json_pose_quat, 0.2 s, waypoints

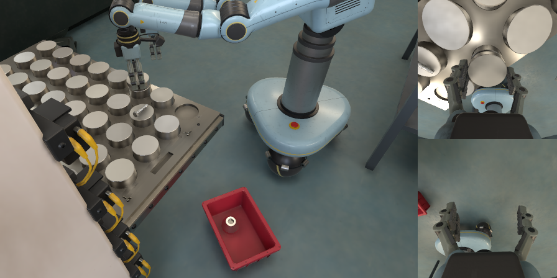R 628 -241 495, 0 0 -100, 0 -100 0, 104. L 706 106 605, 0 0 -100, 1 -100 0, 72. Camera 652 953 1204, -15 -66 -74, -97 22 -1
{"right": {"position": [0.628, -0.241, 0.495], "rotation": [0.000, 1.000, 0.000, -0.001], "gripper": 0.104}, "left": {"position": [0.706, 0.106, 0.605], "rotation": [0.000, -1.000, -0.003, 0.001], "gripper": 0.072}}

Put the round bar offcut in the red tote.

{"left": {"position": [0.706, 0.105, 0.617], "gripper": 0.062}}
